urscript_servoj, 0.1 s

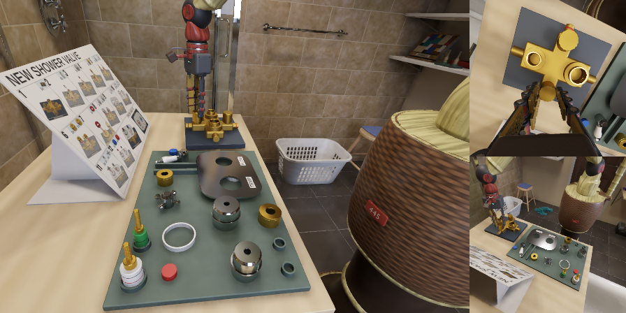R joints 41 39 26 66 0 49 118, 564 -458 94, 0 1 -100, -37 93 1, 33. Torso joints 258. Camera 631 310 372, -23 -83 -51, -97 22 8
servoj([0.7113, 0.6857, 0.4566, 1.1511, 0.0069, 0.8489, 2.0508])
rq_move(192)
set_torso([0.258])

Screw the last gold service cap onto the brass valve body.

servoj([0.7120, 0.6874, 0.4567, 1.1506, 0.0091, 0.8476, 2.3715])
rq_move(201)
